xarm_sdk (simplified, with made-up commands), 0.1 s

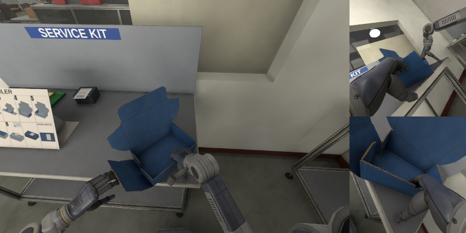R 401 -35 864, 4 1 -100, 89 45 4, 96, tips 15 -12 123, 21 105 124, 4 106 125, -13 107 122, -28 103 103. L 302 215 905, 52 -63 -58, -37 45 -81, 76, tips 15 -2 125, 21 -92 125, 4 -94 126, -12 -93 122, -28 -94 108. Base. Camera 110 -3 1475, 71 -3 -70, -5 -100 0
right.set_servo_cartesian([400.7, -34.8, 864.3, 177.5, 0.6, 116.7])
right.set_gripper_position(850)
right.move_thumb(14.9, -12.4, 122.9)
right.move_index(21.1, 105.3, 124.2)
right.move_middle(4.0, 106.4, 125.4)
right.move_ring(-13.0, 106.7, 122.0)
right.move_little(-27.8, 103.3, 102.8)
left.set_servo_cartesian([301.8, 215.5, 905.2, -125.6, -0.1, -140.5])
left.set_gripper_position(670)
left.move_thumb(14.9, -1.8, 124.5)
left.move_index(20.8, -91.6, 125.4)
left.move_middle(3.8, -93.5, 125.5)
left.move_ring(-12.3, -92.8, 121.5)
left.move_little(-28.0, -93.8, 107.6)
base.move(0.0, 0.0, 0.0)

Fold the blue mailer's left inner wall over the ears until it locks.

right.set_servo_cartesian([398.5, -35.2, 854.0, 180.3, 0.1, 116.8])
right.move_thumb(14.9, -12.8, 123.1)
right.move_index(21.0, 105.5, 124.2)
right.move_middle(4.2, 105.5, 127.0)
right.move_little(-28.2, 104.4, 101.8)
left.set_servo_cartesian([317.1, 198.0, 924.2, -125.4, -0.1, -140.5])
left.set_gripper_position(676)
left.move_thumb(15.1, -1.9, 124.4)
left.move_middle(3.3, -95.3, 125.5)
left.move_ring(-12.3, -92.3, 121.5)
left.move_little(-27.9, -94.3, 107.5)
